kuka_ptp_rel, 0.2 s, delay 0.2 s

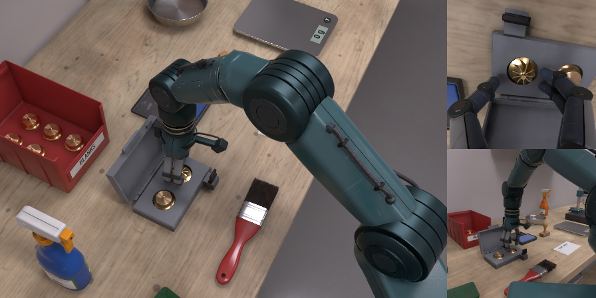R joints 1 -34 51 80 2 49 -115, 528 225 44, -3 2 -100, -84 54 3, 46, tips 0 -33 122, 10 27 123, -10 27 123. Torso joints 756. Camera 9 331 891, 52 -19 -83, -31 -95 3

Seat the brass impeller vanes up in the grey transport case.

PTP_REL {A1 0.55, A2 -0.52, A3 -3.84, A4 1.32, A5 -0.07, A6 2.52, A7 0.09}
GRIP(52.5)
SET_thumb({thumb_x 0.0, thumb_y -3.5, thumb_z 0.1})
SET_index({index_x 0.0, index_y 4.1, index_z 0.0})
SET_middle({middle_x 0.0, middle_y 3.4, middle_z 0.0})
